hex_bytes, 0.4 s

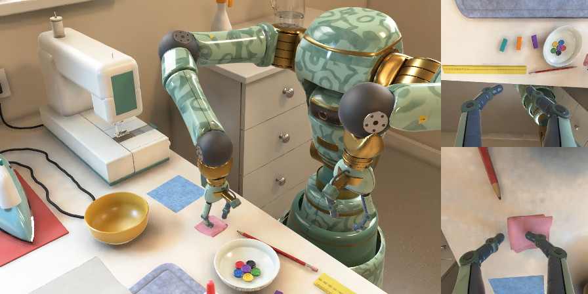R -7 583 661, 3 100 2, -75 4 -66, 24, tips 0 -17 96, 0 18 97. L 176 406 460, 0 100 0, -67 0 74, 26, tips 0 18 97, 0 -19 97. Camera 597, 0 53 85, 100 0 0

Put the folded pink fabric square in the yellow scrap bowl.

80180C8257DF7F7801B9480080E7F98007EB801800800800800800800AE8800800800800800800
